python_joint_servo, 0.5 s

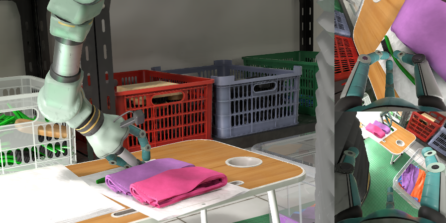R joints 10 42 -42 115 95 -48 66, 356 -53 455, 18 87 -46, 91 -32 -25, 142, tips 0 -82 147, 71 41 147, -71 41 147. L joints 41 52 -119 34 22 60 91, 435 506 281, 58 -46 -67, -79 -54 -31, 14, tips 0 17 146, 10 -5 144, -14 -11 146. Torso joints 30. Camera -608 178 594, 95 24 -19, 24 -97 -5
right.servo_j([0.169, 0.741, -0.727, 2.000, 1.666, -0.844, 1.155])
right.gripper.move(0.142)
right.move_thumb(0.000, -0.082, 0.147)
right.move_index(0.071, 0.041, 0.147)
right.move_middle(-0.071, 0.041, 0.147)
left.servo_j([0.709, 0.912, -2.073, 0.590, 0.378, 1.046, 1.582])
left.gripper.move(0.014)
left.move_thumb(0.000, 0.017, 0.146)
left.move_index(0.010, -0.005, 0.144)
left.move_middle(-0.014, -0.011, 0.146)
torso.move(0.030)

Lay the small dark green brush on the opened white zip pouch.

left.servo_j([0.714, 0.918, -2.072, 0.604, 0.380, 1.036, 1.581])
left.gripper.move(0.034)
left.move_thumb(0.000, 0.025, 0.146)
left.move_index(0.021, -0.012, 0.146)
left.move_middle(-0.021, -0.013, 0.146)
